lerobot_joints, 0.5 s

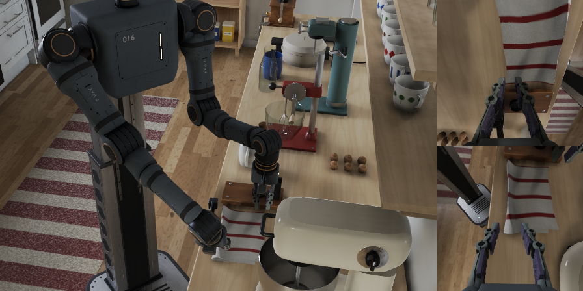R joints 39 -13 38 19 -97 51, 498 4 966, -38 42 -83, 69 73 5, 44. L joints 7 -3 98 -5 -106 136, 451 208 990, -3 3 -100, -69 -72 0, 20. Torso joints 934. Camera 1395 -634 2078, -67 48 -57, 57 82 1
{"right_j1.pos": 39.3, "right_j2.pos": -12.7, "right_j3.pos": 38.1, "right_j4.pos": 18.8, "right_j5.pos": -97.1, "right_j6.pos": 51.4, "right_grip.pos": 42, "left_j1.pos": 6.9, "left_j2.pos": -3.0, "left_j3.pos": 98.1, "left_j4.pos": -4.6, "left_j5.pos": -106.4, "left_j6.pos": 135.6, "left_grip.pos": 19, "t1.pos": 933.6}

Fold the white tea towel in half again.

{"right_j1.pos": 37.7, "right_j2.pos": -13.6, "right_j3.pos": 35.7, "right_j4.pos": 15.0, "right_j5.pos": -90.6, "right_j6.pos": 50.7, "right_grip.pos": 42, "left_j1.pos": 6.9, "left_j2.pos": -3.0, "left_j3.pos": 98.1, "left_j4.pos": -4.6, "left_j5.pos": -106.4, "left_j6.pos": 135.6, "left_grip.pos": 20, "t1.pos": 933.6}
